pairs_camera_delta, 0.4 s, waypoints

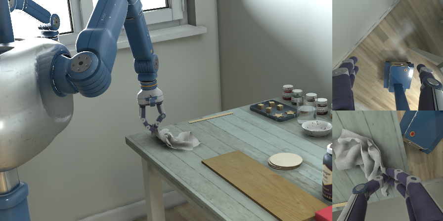R -47 58 1888, 9 93 35, -98 15 -16, 0, tips 0 -7 146, 12 5 147, -12 5 148. L -439 -123 2117, 7 94 34, 95 4 -32, 126, tips 0 75 145, 12 -74 147, -12 -74 147. Camera 759, -8 -94 -34

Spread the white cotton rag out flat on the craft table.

R: position x=+11 y=-54 z=-20 rotation rx=+0.2 ry=+4.0 rz=+1.6 thumb thumb_x=+0 thumb_y=+19 thumb_z=-10 index index_x=+0 index_y=-13 index_z=-6 middle middle_x=+0 middle_y=-15 middle_z=-8 | L: position x=+0 y=+0 z=+0 rotation rx=+0.1 ry=+0.0 rz=+0.0
